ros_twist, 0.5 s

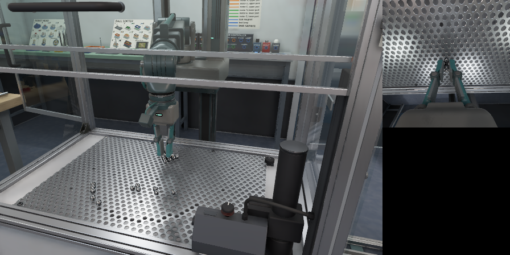R 623 164 43, 0 0 -100, 0 -100 0, 11. Camera 1221 408 382, -88 -25 -39, -27 96 0

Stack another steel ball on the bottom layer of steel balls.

twist: {linear: {x: 0.000, y: 0.000, z: -0.022}, angular: {x: 0.00, y: 0.00, z: 0.00}}
gripper: {position: 0.019}
